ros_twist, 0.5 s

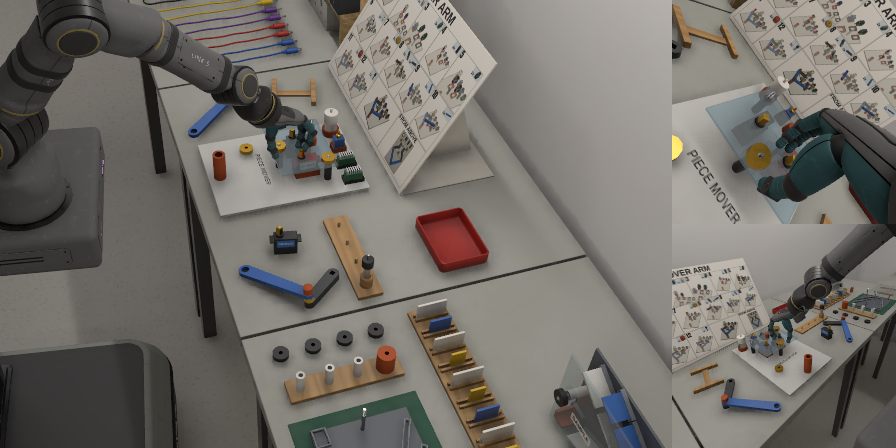R 511 96 63, 1 0 -100, 93 38 1, 40, tips 13 14 104, 18 64 106, 4 69 105. Camera 353 -1159 1134, 14 69 -71, 99 -16 4

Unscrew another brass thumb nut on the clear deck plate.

twist: {linear: {x: 0.002, y: -0.001, z: 0.017}, angular: {x: 0.00, y: 0.00, z: 0.00}}
gripper: {position: 0.037}
thumb: {thumb_x: 0.000, thumb_y: 0.002, thumb_z: 0.000}
index: {index_x: 0.000, index_y: 0.000, index_z: 0.000}
middle: {middle_x: -0.001, middle_y: -0.003, middle_z: 0.000}
